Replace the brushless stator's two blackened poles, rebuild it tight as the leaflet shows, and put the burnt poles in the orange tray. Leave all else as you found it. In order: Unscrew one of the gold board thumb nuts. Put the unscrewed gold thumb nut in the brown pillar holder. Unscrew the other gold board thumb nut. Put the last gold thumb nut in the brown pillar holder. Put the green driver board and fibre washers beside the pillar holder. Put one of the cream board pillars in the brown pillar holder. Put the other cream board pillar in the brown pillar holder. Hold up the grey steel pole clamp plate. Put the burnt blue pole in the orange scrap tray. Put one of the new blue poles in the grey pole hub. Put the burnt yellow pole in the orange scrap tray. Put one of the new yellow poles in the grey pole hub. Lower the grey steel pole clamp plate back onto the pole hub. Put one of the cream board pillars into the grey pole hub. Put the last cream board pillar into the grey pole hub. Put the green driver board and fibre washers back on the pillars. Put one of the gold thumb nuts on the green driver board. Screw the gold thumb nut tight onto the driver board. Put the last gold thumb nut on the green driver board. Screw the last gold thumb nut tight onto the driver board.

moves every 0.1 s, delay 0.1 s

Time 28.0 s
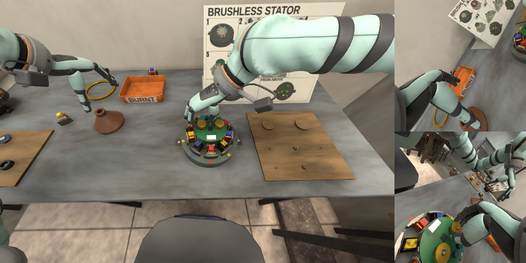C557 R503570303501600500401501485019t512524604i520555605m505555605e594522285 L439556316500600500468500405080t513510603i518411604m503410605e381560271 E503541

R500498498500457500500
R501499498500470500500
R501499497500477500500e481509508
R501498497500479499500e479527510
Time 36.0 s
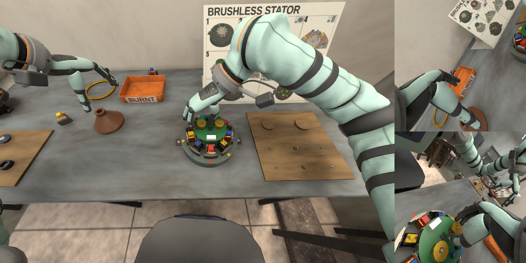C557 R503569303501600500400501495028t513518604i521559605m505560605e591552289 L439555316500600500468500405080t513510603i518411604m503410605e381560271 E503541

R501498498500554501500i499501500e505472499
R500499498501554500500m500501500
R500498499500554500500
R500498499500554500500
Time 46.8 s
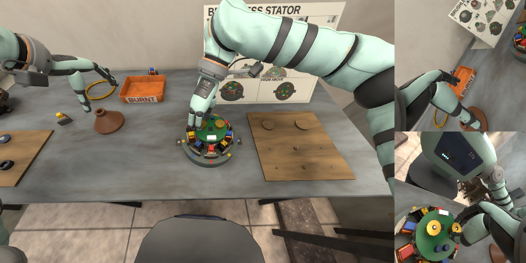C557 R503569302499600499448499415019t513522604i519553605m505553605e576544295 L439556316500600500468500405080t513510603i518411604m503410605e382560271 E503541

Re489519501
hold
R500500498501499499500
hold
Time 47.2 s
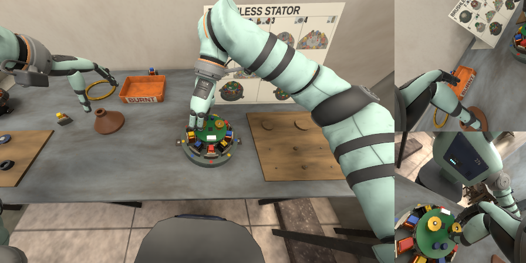C557 R503569303499600500453499412019t513522604i519554605m504553605e573549295 L439556316500600500468500405080t513510603i518411604m503410605e381560271 E503541

hold
R501498499500500500500
hold
hold
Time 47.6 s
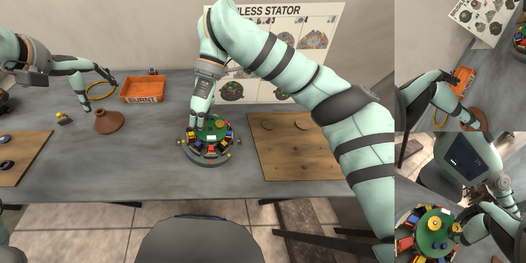C557 R503569303498600500454499411019t513522604i519554605m504553605e573549295 L439556316500600500468500405080t513510603i518411604m503410605e382560271 E503541

hold
R501498499500500500500
hold
hold
hold
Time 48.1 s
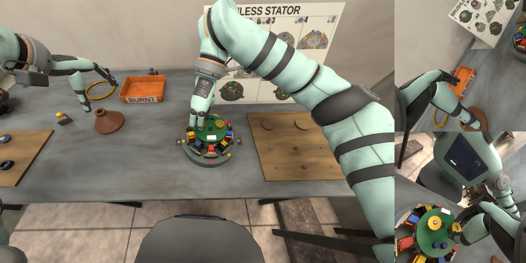C557 R503569303498600499454499411019t514523604i519555605m504554605e573549295 L440556316500600500468500405080t513510603i518411604m503410605e382560271 E503541

R501499498501501499500t500514496m500495498
R500500498501502499500t500506498i500498499m500498499e497507500
R500500498501503499500t500499500i500501500m500501500e497509500
R501499498500508500500
R501499499500526500500t501499500i500502500m500502500
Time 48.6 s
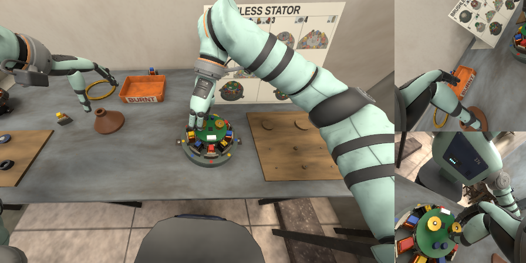C557 R503569303500600501450500414021t513521604i519555605m504555605e574551295 L439555316500600500468500405080t513510603i518411604m503410605e382560271 E503541

R501499499500544500500t501499500i500503500m500502500
R502499498500552500500t501497500i500504500m500504500
R502498498500554501500e531508488
R501498499500554501500t500498500m500503500
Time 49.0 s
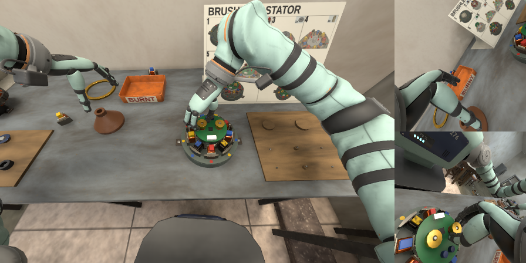C557 R503569303501600501407501463026t514519604i519559605m504558605e587555290 L440555316500600500468500405080t513510603i518411604m503410605e381560271 E503541

R500499499500554501500t499499500e522491491
R500498499500554501500m501502500
R501498499500555501500e507472499
R501498499501554500500
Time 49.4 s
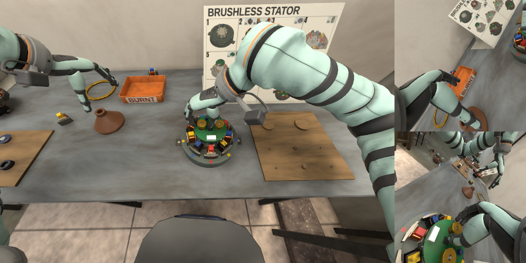C557 R503570303501600500406501534029t513518604i519560605m505560605e593550288 L439556317500600500468500405080t513510603i518411604m503410605e382560272 E503541

R500498499501554500500
R499498499500554501500
R500498499500554501500
R500498498500554499500
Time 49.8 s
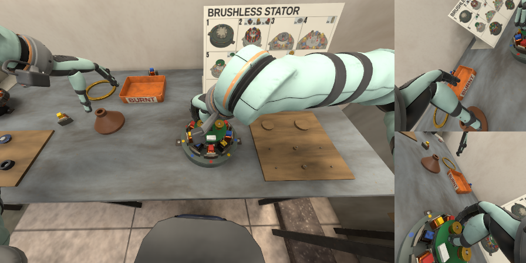C557 R503570303500600499471501596030t513518604i519560605m505561605e582523291 L439556317500600500468500405080t513510603i518411604m503410605e382560272 E503541

R500498498500554499500e447443492
R501498498500553499500e445441481
R501499497499552498500e433426458
R501498498500553498500e421429440
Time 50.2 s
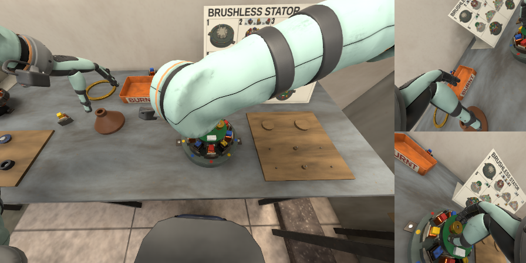C557 R503570303500600499541501591030t513518604i519560605m505561605e564503287 L440556317500600500468500405080t513510603i518411604m503410605e382560272 E503541

R501494500501552500500e424455441
R500494501502534501500e453482465
R500496501e482497489
hold
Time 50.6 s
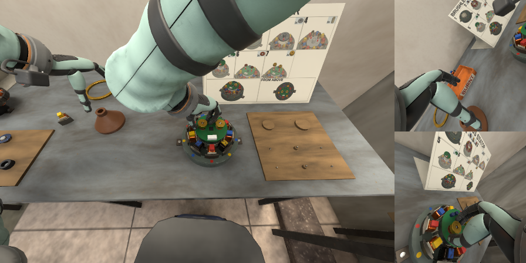C557 R504569304500600500590500543030t513518604i519560605m505561605e536482265 L440556317500600500468500405080t513510603i518411604m503410605e383561272 E503541

hold
R500499498500500500500
hold
Rt500505500i501496500m500495500
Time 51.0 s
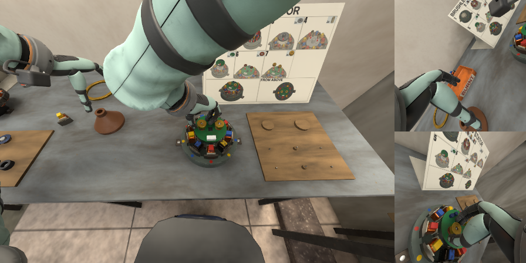C557 R503570303500600500591500542030t513518604i519560605m505561605e535482264 L440556317500600500468500405080t513510603i518411604m503410605e382560272 E503541

R501499499500499500500
R502499499t500505500i500496500
R502498499500499500500t500504500i500495500m500495500
R501498499500499500500t500499500m500495500
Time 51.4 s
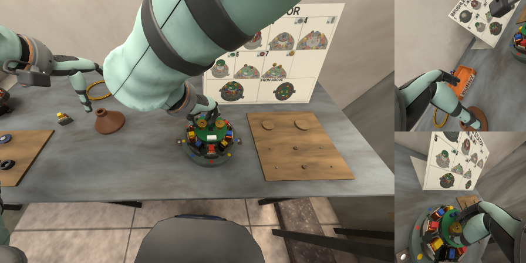C557 R503570303500600500590500543022t513522605i520557605m505556605e535482264 L440556317500600500468500405080t513510603i518411604m503410605e382560272 E503541

R501499498500498500500i500501500m500497500
R500499498500496500500t500506498i499498499
R500498499500494500500t501514497i499495499m500496498
R500498499500483500500t501518495i499492498m499493496
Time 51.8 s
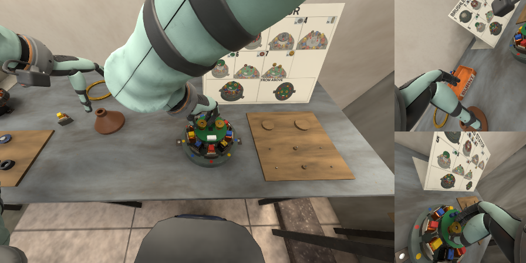C557 R503570303501600500588500548021t513522604i520556605m506555606e536481265 L440556317500600500468500405080t513510603i518411604m503410605e382560272 E503541

R501499499500465500500t501513497i499493498
R501499499500452501500t501514496i499492497m500492496
R501498499500447501500t501515495i499491497m500492497e556509521
R501498499500447501500
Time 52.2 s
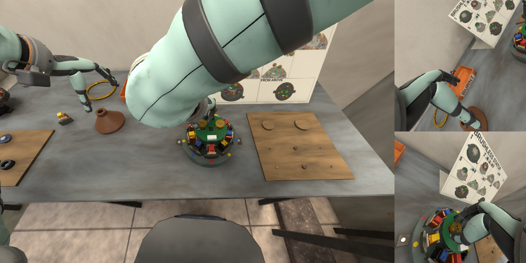C557 R503570303501600499548500588018t513524604i520555605m505555605e554482270 L440556317500600500468500405080t513510603i518411604m503410605e382561272 E503541

R500498499500447500500
R500498498500447500500
R500498498500447501500
R501498499500447501500
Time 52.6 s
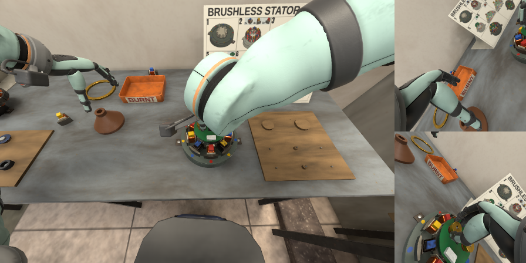C557 R503569303501600500469501595018t512524604i521555605m505555605e581495277 L439556317500600500468500405080t513510603i518411604m503410605e381560271 E503541

R501499498500447500500
R500499498500447500500
R500499499500448501500
R500498499500449501500
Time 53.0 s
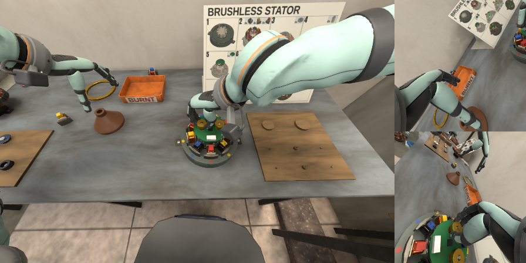C557 R503569303501600500410501543018t512524604i521554605m505555605e595511280 L439556316500600500468500405080t513510603i518411604m503410605e381560271 E503541

R500499499500448500500
R500499498500446500500
R500499498500446500500
R500499498500449500500
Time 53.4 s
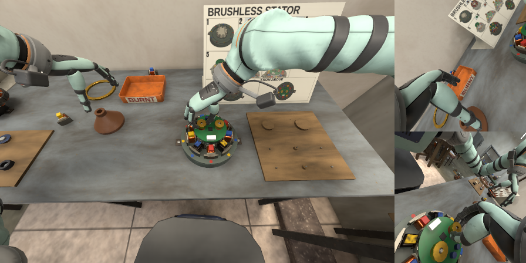C557 R503569303500600501403500475018t513524604i521554605m505554605e593523286 L439556316500600500468500405080t513510603i518411604m503410605e381560271 E503541

R500499498500457500500
R499499496500464499500e468522514
R499499496501470499500e465553514
R500500498501482499500e474550509
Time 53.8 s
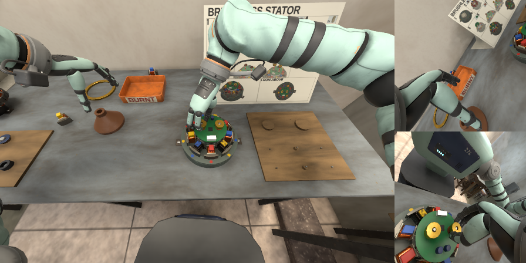C557 R503569302499600500444499417018t513522604i520553604m505553605e577541294 L439556316500600500468500405080t513510603i518411604m503410605e382560271 E503541

Rt501518495i499496499m501495498
hold
hold
R501499499500500500500
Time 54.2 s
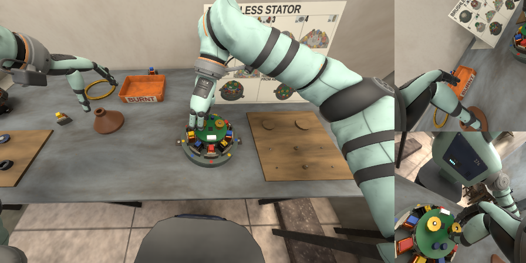C557 R503569303499600500452499412019t513522604i520553605m506553605e575545295 L439555316500600500468500405080t513510603i518411604m503410605e381560271 E503541

hold
R501499498
Ri498493498
Rt500515496i499494498m499495498
R500499498501500499500t500506499i500498500m500498500
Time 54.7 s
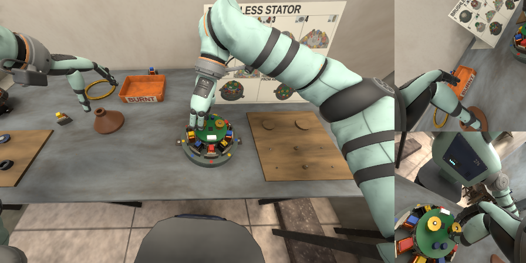C557 R503569303498600499452498412019t513522604i520553605m506554605e575545295 L439555316500600500468500405080t513510603i518411604m503410605e382560271 E503541

R500500498502501499500t500499500i501500500m500501500
R500500498501503499500i500502500
R500500498500506499500t500499500i500502500m500502500
R501500499501522499500t500499500i500503500m500503500
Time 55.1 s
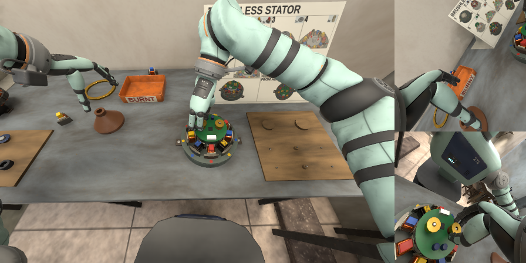C557 R503569303499600500448500415023t513520605i521555605m506555605e576546295 L439555316500600500468500405080t513510603i518411604m503410605e382560271 E503541

R501499499501541499500t500497500i500504500m500504500
R502498499500551500500
R502498499500554501500
R501498499501555501500t500500499i500502500m500502500
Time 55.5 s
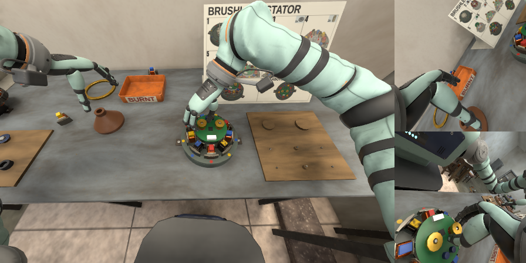C557 R503569303501600501405501470029t513517605i521558605m506559605e590546290 L439555316500600500468500405080t513510603i518411604m503410605e381560271 E503541

R500498499501554501500t500501500m500502500e523485489
R500498499500554501500
R500498499500554501500i499501500
R500498498501554500500
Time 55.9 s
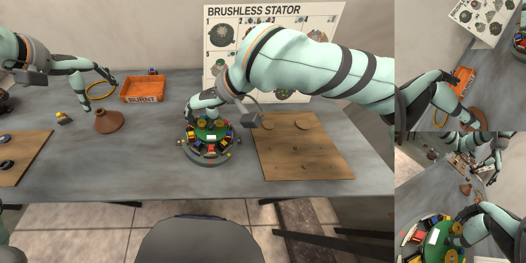C557 R503569303501600500413501550030t513518604i521560605m506560605e596536287 L439555316500600500468500405080t513510603i518411604m503410605e381560272 E503541

R500498498501554500500
R500498499501554500500
R500498500501555500500
R500498499501555499500
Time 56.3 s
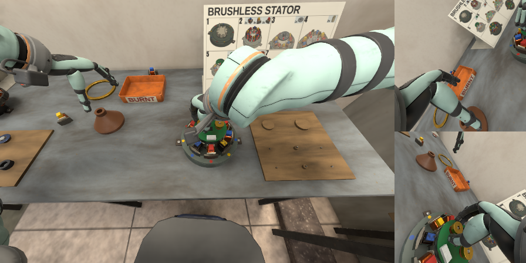C557 R503570303501600499468501595030t513518605i520560605m506560605e587521288 L439555317500600500468500405080t513510603i518411604m503410605e381560272 E503541

R501497499501554499500
R501497499501554499500
R501498499500554498500e436451470
R502498499500555498500e426447451
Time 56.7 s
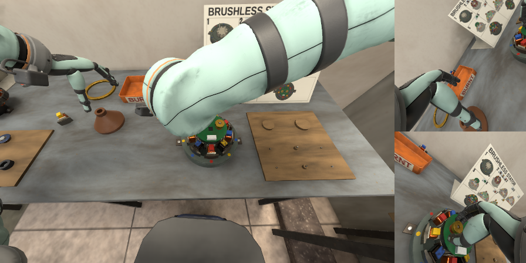C557 R503570302500600498557502582030t513518605i520560605m506560605e556493280 L440555316500600500468500405080t513510603i518411604m503410605e382560272 E503541

R502496499501554499500e424459444
R500494500502536500500e449482462
R500495501501513500500e480496486
R502498501500502500500e495501499
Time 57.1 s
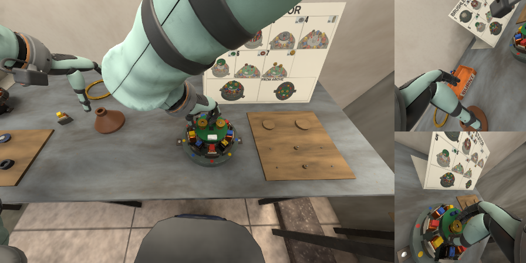C557 R503569303500600499591500542030t513518605i520561605m506560605e535482264 L440555316500600500468500405080t513510603i518411604m503410605e382560272 E503541

R502498500
Rt500502500m500499500
Rt500505500i500496500m500496500
hold
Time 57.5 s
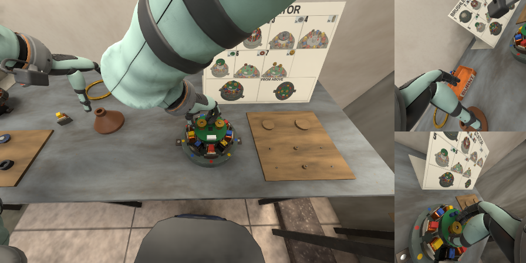C557 R503569303500600499591500542027t513520605i520560605m506559605e535482264 L440555317500600500468500405080t513510603i518411604m503410605e382560272 E503541

R501499499500499500500t500505500m500496500
Rt500504500i500501500m500501500
R501499499500499500500t500504500m500501500
R501498499500498500500t500504499i500498500m500498500
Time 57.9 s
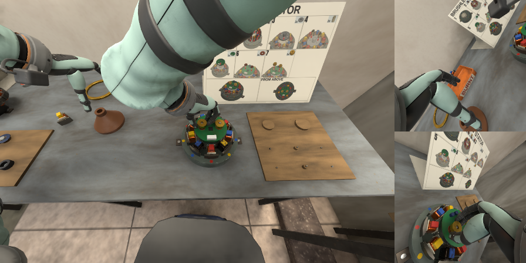C557 R503569303500600499590500543023t513523605i520559605m506558605e535482264 L440555317500600500468500405080t513510603i518411604m503410605e382560272 E503541

R501498499500495500500t500510497i500494499m500494498
R501499499500491500500t501515494i499491498m499491497
R502499499500476500500t501515495i499493498
R502498499500458501500t501515495i499493498m500492497
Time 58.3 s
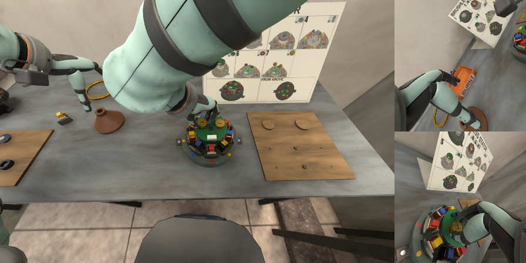C557 R503569303501600498584500554019t513525604i520557605m505556605e536481264 L440555317500600500468500405080t513510603i518411604m503410605e382560272 E503541

R501498499500449501500m500493498e549504518
R501498499500447501500
R501498499500446501500
R501498499500446501500
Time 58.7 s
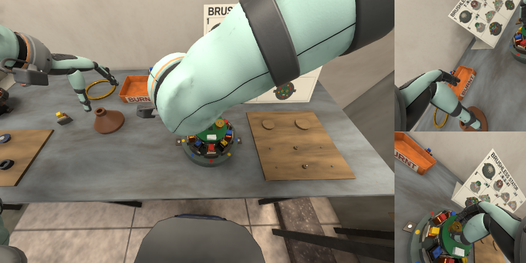C557 R503569303501600499512501599019t514525604i520556605m505556605e563485273 L440555317500600500468500405080t513510603i518411604m503410605e382560272 E503541

R501498499500447501500
R501498499500447501500
R501498499500447501500
R500498499500447501500
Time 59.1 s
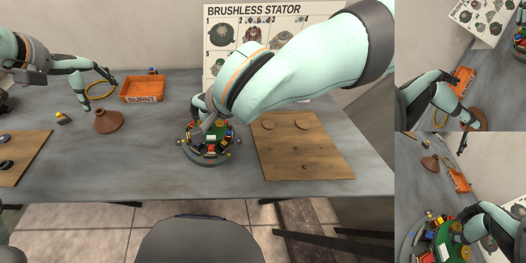C557 R503569302502600500444501583018t513525604i520556605m505556605e583496277 L439555316500600500468500405080t513510603i518411604m503410605e381560271 E503541

R500498499500447501500
R500498500500446501500
R500498500500446500500
R500499499499447500500
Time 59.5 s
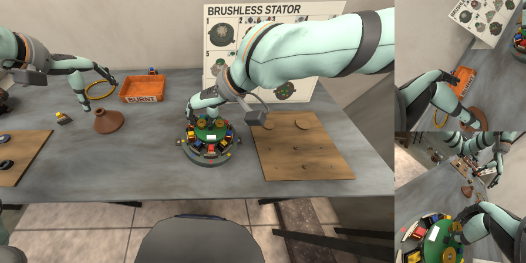C557 R503569303501600502400501506018t514525604i520556605m505556605e596517282 L439555316500600500468500405080t513510603i518411604m503410605e381560271 E503541

R500499499499446500500
R500498498499447501500t499515495
R500498497499458501500
R500498497500472500500e477505510
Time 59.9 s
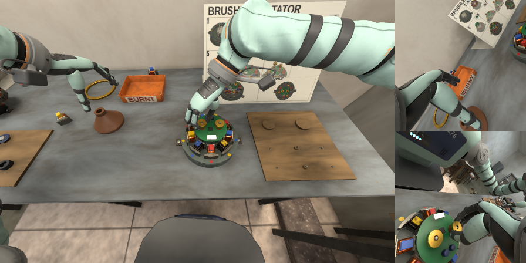C558 R504569303499600501419500442018t514525604i520556605m505556605e589527289 L439555316500600500468500405080t513510603i518411604m503410605e382560271 E503541

R500498497500479499500
R500498497500481499500e482513508
R499498496500481499500e478536511
R499499495500482499500e468568510
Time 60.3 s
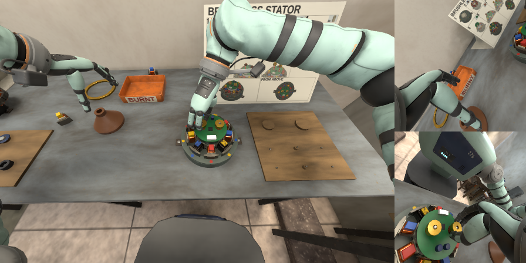C557 R504569303499600501442500419018t512525604i520556605m505556605e582531292 L439555316500600500468500405080t513510603i518411604m503410605e381560271 E503541

R500501498501490500500e473560505
hold
hold
hold
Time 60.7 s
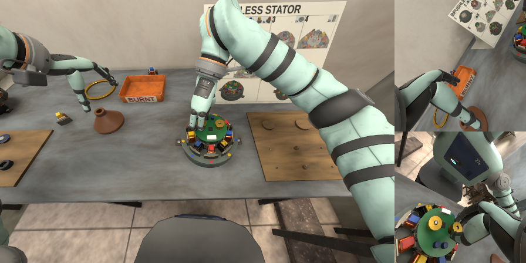C557 R503569303498600501452500412018t512524604i520555604m505555605e573551295 L439555316500600500468500405080t513510603i518411604m503410605e381560271 E503541

hold
hold
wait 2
R500498498500501499500
R500497498500504499500t503516495i499495499m500493497
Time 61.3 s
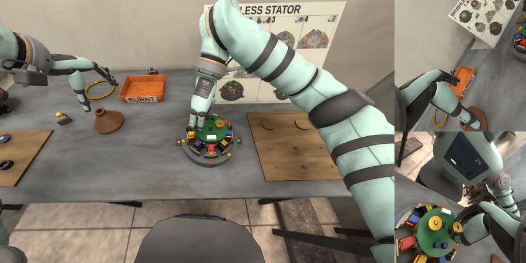C557 R503569303499600501452500412018t512524604i520555604m505555605e573551295 L439555316500600500468500405080t513510603i518411604m503410605e382560271 E503541

R500495498500508500500
R500493498501512500500
R500493498500512500500
hold
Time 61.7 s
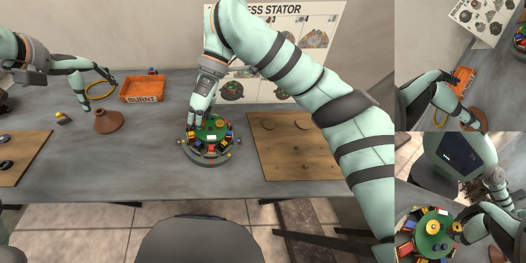C557 R503567303499600502439501421018t513524604i520556605m505555605e576551294 L439555316500600500468500405080t513510603i518411604m503410605e381560271 E503541

Re498504500
hold
hold
R501493498
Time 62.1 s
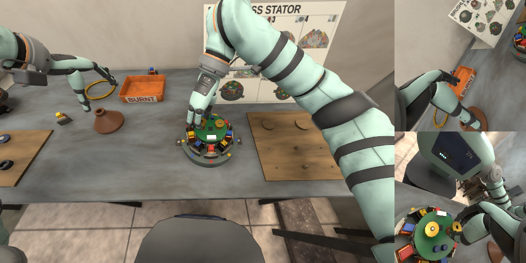C557 R503567303499600501438500421018t514524604i520556605m505555605e575552294 L439555316500600500468500405080t513510603i518411604m503410605e381560271 E503541

R502488498501501500500
R509487499501505500500
R519488499500510500500
R533494500500517500500t500515495i499493498m501493497
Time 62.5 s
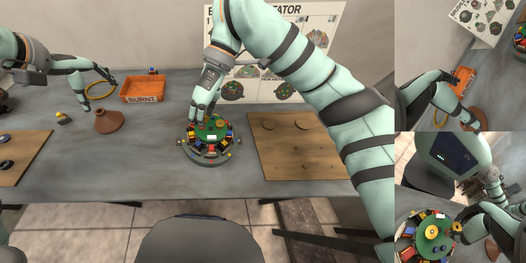C557 R507562303499600502432501426018t514525604i520556605m505555605e581549293 L440555316500600500468500405080t513510603i518411604m503410605e382560271 E503541

R543501500500524500500
R548505500499529500500
R548508500499532500500e552514467
R547510500500534500500e549513462
